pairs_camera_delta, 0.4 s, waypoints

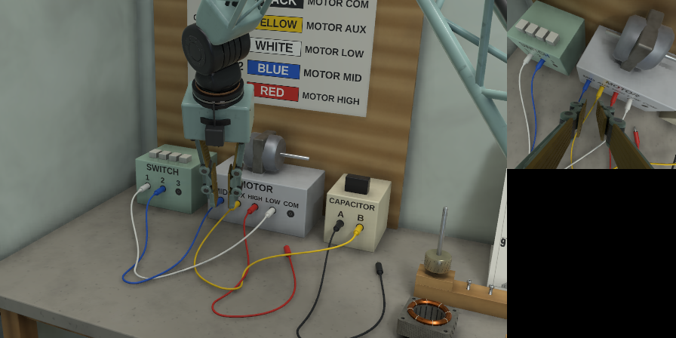R -62 51 1184, 0 76 65, 99 7 -8, 24. Camera 545, 3 -94 -34

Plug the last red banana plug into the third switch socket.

position x=+133 y=+36 z=-74 rotation rx=-1.5 ry=-10.4 rz=-4.6
